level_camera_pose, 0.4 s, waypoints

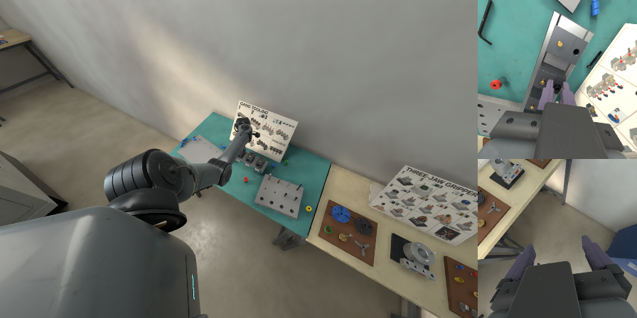R 431 696 -267, 62 79 4, 20 -11 -97, 94. L 24 820 648, 1 100 0, 29 0 96, 18. Base. Head 76 56. Camera 1801, 0 83 56, 100 0 0
R608674183562579504520489403094 L506705412501600500529500596018 B500500500 E500500

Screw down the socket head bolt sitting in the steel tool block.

R608674183561580504520489403094 L506705412500600500521500598018
